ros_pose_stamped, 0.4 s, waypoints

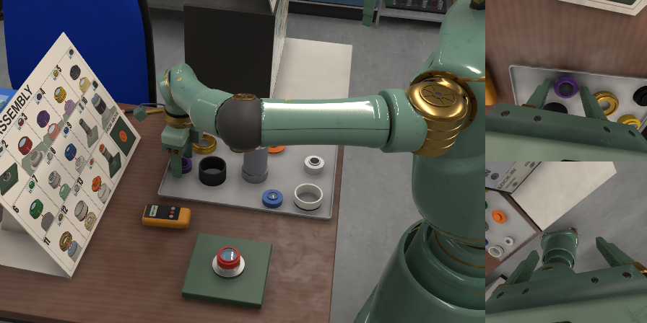R 380 -158 263, 0 0 -100, 0 -100 0, 110. L 601 301 20, 0 0 -100, 29 -96 0, 58. Base. Camera -87 1172 1032, 39 -63 -67, -84 -54 3
right_pose: {position: {x: 0.3804, y: -0.1579, z: 0.2629}, orientation: {x: 1.000, y: 0.000, z: -0.001, w: 0.000}}
right_gripper: {position: 0.1100}
left_pose: {position: {x: 0.6012, y: 0.3006, z: 0.0197}, orientation: {x: 0.989, y: 0.147, z: 0.000, w: 0.001}}
left_gripper: {position: 0.0580}
base: {forward: 0.0000, left: 0.0000, turn_left: 0.000}

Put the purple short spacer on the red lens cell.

right_pose: {position: {x: 0.3804, y: -0.1577, z: 0.2626}, orientation: {x: 1.000, y: 0.000, z: -0.001, w: 0.000}}
left_pose: {position: {x: 0.6012, y: 0.3006, z: 0.0157}, orientation: {x: 0.990, y: 0.144, z: 0.002, w: 0.001}}
base: {forward: 0.0000, left: -0.0001, turn_left: -0.001}
